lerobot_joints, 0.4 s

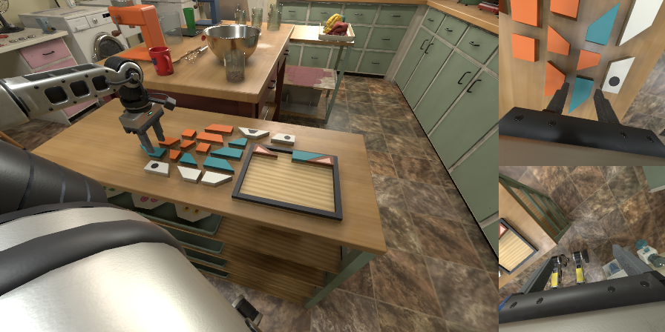R joints 109 40 -79 79 -79 115 -137, 479 -237 314, 0 0 -100, 0 -100 0, 110. L joints 112 103 -117 95 -95 85 -72, 288 568 52, 0 0 -100, -91 -42 0, 47. Torso joints 323. Base. Head 39 46. Camera 102 51 437, 54 44 -72, 63 -78 0
{"right_j1.pos": 108.9, "right_j2.pos": 40.2, "right_j3.pos": -79.2, "right_j4.pos": 79.3, "right_j5.pos": -79.0, "right_j6.pos": 115.0, "right_j7.pos": -137.0, "right_grip.pos": 100, "left_j1.pos": 111.6, "left_j2.pos": 103.5, "left_j3.pos": -116.7, "left_j4.pos": 95.5, "left_j5.pos": -95.4, "left_j6.pos": 84.6, "left_j7.pos": -71.9, "left_grip.pos": 43, "t1.pos": 322.5, "forward.pos": 0.0, "left.pos": 0.0, "turn_left.pos": 0.0, "pan.pos": 38.9, "tilt.pos": 45.9}

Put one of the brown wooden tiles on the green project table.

{"right_j1.pos": 108.9, "right_j2.pos": 40.2, "right_j3.pos": -79.2, "right_j4.pos": 79.3, "right_j5.pos": -79.0, "right_j6.pos": 115.0, "right_j7.pos": -137.0, "right_grip.pos": 100, "left_j1.pos": 108.8, "left_j2.pos": 90.5, "left_j3.pos": -117.0, "left_j4.pos": 99.8, "left_j5.pos": -91.5, "left_j6.pos": 81.8, "left_j7.pos": -56.0, "left_grip.pos": 43, "t1.pos": 322.5, "forward.pos": 0.0, "left.pos": 0.0, "turn_left.pos": 0.0, "pan.pos": 38.7, "tilt.pos": 45.9}
